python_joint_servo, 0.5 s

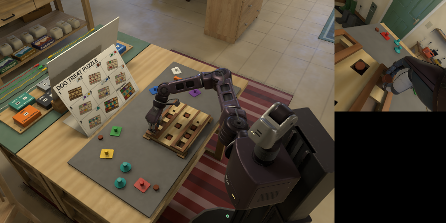R joints 99 107 -113 99 120 -57 -67, 300 -440 65, 1 0 -100, 71 70 0, 19, tips 12 24 104, 20 56 105, 6 55 105, -8 35 47, -18 35 43. Torso joints 631. Base. Camera 422 426 1120, -14 -67 -73, -98 20 0
arm.servo_j([1.726, 1.874, -1.979, 1.721, 2.095, -0.989, -1.163])
arm.gripper.move(0.019)
arm.move_thumb(0.012, 0.024, 0.104)
arm.move_index(0.020, 0.056, 0.105)
arm.move_middle(0.006, 0.055, 0.105)
arm.move_ring(-0.008, 0.035, 0.047)
arm.move_little(-0.018, 0.035, 0.043)
torso.move(0.631)
base.move(0.000, 0.000, 0.000)

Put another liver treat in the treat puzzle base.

arm.servo_j([1.723, 1.873, -1.998, 1.711, 2.103, -0.985, -1.189])
arm.gripper.move(0.004)
arm.move_thumb(0.013, 0.036, 0.101)
arm.move_index(0.019, 0.049, 0.103)
arm.move_middle(0.005, 0.050, 0.103)
arm.move_little(-0.018, 0.036, 0.043)
